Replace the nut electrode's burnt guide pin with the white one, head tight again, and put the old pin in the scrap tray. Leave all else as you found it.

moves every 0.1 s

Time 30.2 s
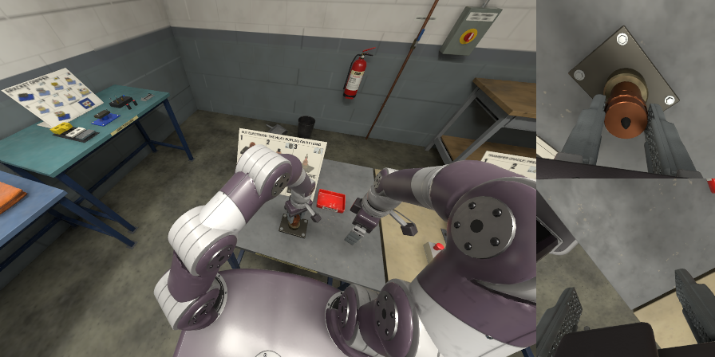C550 R570637313500600500562500579094e554534262 L528675343499600500414500449039e498564309

L500499497500442499500
L500499497500442499500
L500499497500443499500
L500499497500443499500
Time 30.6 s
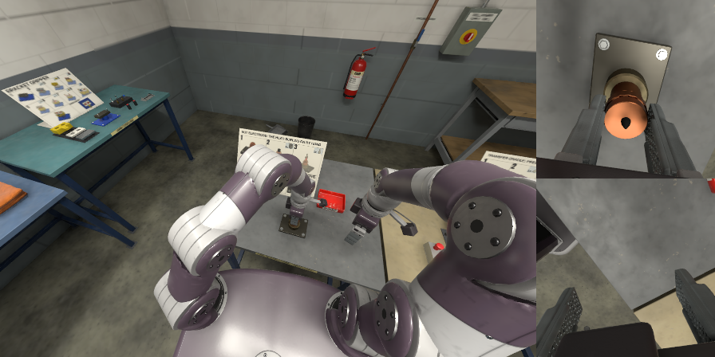C550 R570637313500600500562500579094e554534263 L528675343500600500480500402039e498564309

L500499497500443500500
L500499498500448500500
L500499498500468500500
hold
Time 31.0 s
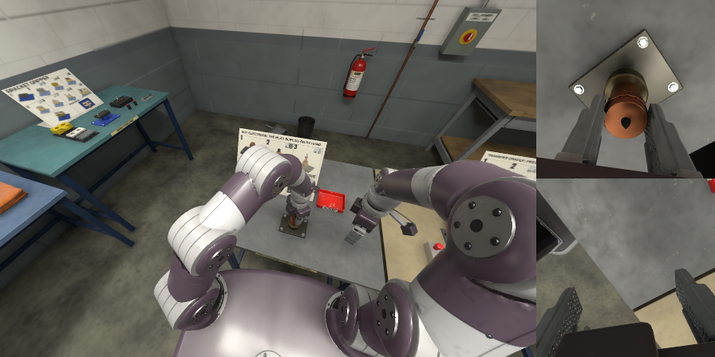C550 R570637313500600500562500579094e554534263 L528675343500600500547500412039e498564309

hold
L500499498500500499514
L500499498500500499510
hold
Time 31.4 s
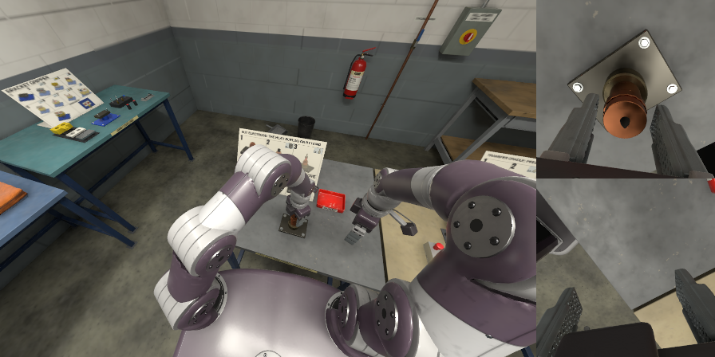C550 R570637313500600500562500579094e554534263 L528675342500600500549500413049e497564309

hold
hold
L499499500500515500500
L499499500500537500500
